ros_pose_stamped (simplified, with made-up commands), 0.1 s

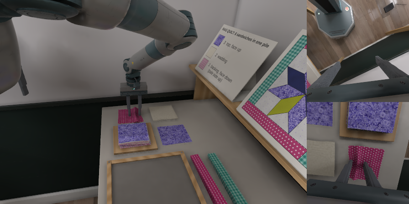R 626 -214 14, -1 0 -100, -28 96 0, 40. L 443 277 193, 0 0 -100, 0 100 0, 128. Base. Camera -222 -438 598, 85 13 -51, 15 -99 1
right_pose: {position: {x: 0.6264, y: -0.2140, z: 0.0144}, orientation: {x: 0.142, y: -0.990, z: -0.001, w: 0.004}}
right_gripper: {position: 0.0401}
left_pose: {position: {x: 0.4428, y: 0.2770, z: 0.1933}, orientation: {x: 0.000, y: -1.000, z: 0.000, w: 0.001}}
left_gripper: {position: 0.1280}
base: {forward: 0.0000, left: 0.0000, turn_left: 0.000}

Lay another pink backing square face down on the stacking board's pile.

right_pose: {position: {x: 0.6264, y: -0.2139, z: 0.0164}, orientation: {x: 0.142, y: -0.990, z: -0.001, w: 0.003}}
left_pose: {position: {x: 0.4429, y: 0.2769, z: 0.1933}, orientation: {x: 0.000, y: -1.000, z: 0.000, w: 0.000}}
